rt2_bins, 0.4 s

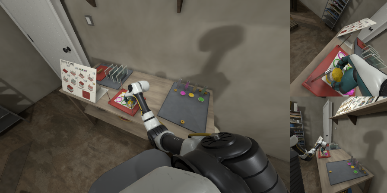R 560 -154 75, 0 1 -100, 77 64 1, 42, tips 16 17 124, 24 74 125, 6 75 125, -10 42 59, -22 40 54. Base. Camera 67 -39 691, 60 -30 -74, -45 -89 0

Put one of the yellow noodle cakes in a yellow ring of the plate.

0 129 130 113 127 126 128 181 128 128 128 128 128 128 128 128 128 128 128 128 128 128 128 128 128 128
